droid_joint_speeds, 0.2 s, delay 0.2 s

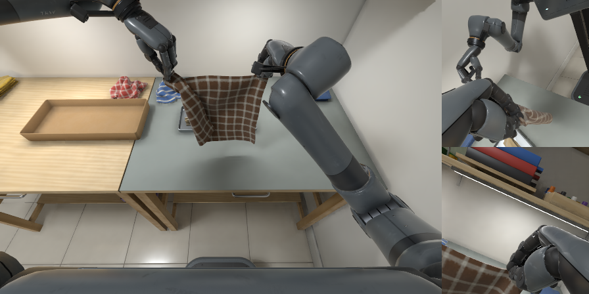R joints 28 31 -25 131 7 -85 56, 578 -106 333, 42 24 -88, 91 -11 41, 0, tips 16 47 121, 24 53 123, 6 55 124, -14 43 57. L joints 106 61 -114 68 -19 82 76, 579 153 334, 1 -4 -100, 39 92 -3, 0, tips 17 -54 119, 25 -60 126, 6 -41 118, -14 -43 57. Torso joints 663. Base. Head 0 54. Camera 123 0 628, 58 0 -81, 0 -100 0

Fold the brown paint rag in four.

[-0.05, 0.00, -0.02, 0.03, -0.03, 0.01, 0.01, 1.00, 0.000, 0.000, 0.000, 0.000, 0.000, 0.000, 0.000, 0.000, 0.000, 0.000, 0.000, 0.000, 0.25, -0.08, -0.12, 0.16, -0.40, -0.11, 0.23, 1.00, 0.000, 0.000, 0.000, 0.000, 0.000, 0.000, 0.000, 0.000, 0.000, 0.000, 0.000, 0.000, 0.000, 0.000, 0.000, 0.00, 0.00, 0.00]
